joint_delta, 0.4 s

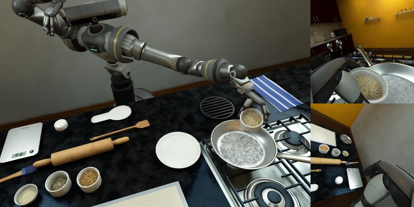R joints 150 9 -66 95 -82 114 -91, 426 72 460, 0 0 -100, 100 0 0, 81, tips 13 -10 103, 18 89 104, 3 89 105, -11 90 102, -24 88 86. L joints -19 68 83 52 59 -56 26, 293 905 154, 55 9 -83, -7 -99 -15, 81, tips 12 12 102, 18 -83 104, 4 -81 106, -10 -78 103, -23 -73 92. Torso joints 204. Camera 1026 904 809, -64 -41 -65, -49 87 -6

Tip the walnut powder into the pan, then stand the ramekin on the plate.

R500501500500500500500500 L499503501496496501500486t498478503i500524501m500524497r500504500l500500500
